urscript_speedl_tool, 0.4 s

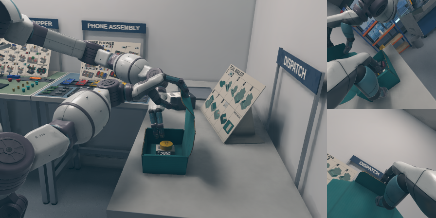R 71 352 1029, 85 53 -2, 53 -85 -1, 41, tips 22 27 153, 30 89 155, 5 89 154. L 1 542 1145, 17 95 -26, 3 26 96, 40, tips 21 -28 153, 30 -88 154, 6 -89 154. Base. Camera 1447, 1 36 93, 100 -4 0

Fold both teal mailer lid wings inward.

speedl(in_tool([-0.071, -0.002, -0.129, 0.00, 0.00, 0.00]), a=5) # right
rq_move(165) # right
set_thumb([0.000, 0.000, 0.000]) # right
set_index([0.000, 0.000, 0.000]) # right
set_middle([0.000, 0.000, 0.000]) # right
speedl(in_tool([0.004, 0.038, -0.166, 0.00, 0.00, 0.00]), a=5) # left
rq_move(170) # left
set_thumb([0.000, 0.000, 0.000]) # left
set_index([0.000, 0.000, 0.000]) # left
set_middle([0.000, 0.000, 0.000]) # left
set_base([0.000, 0.000, 0.000])
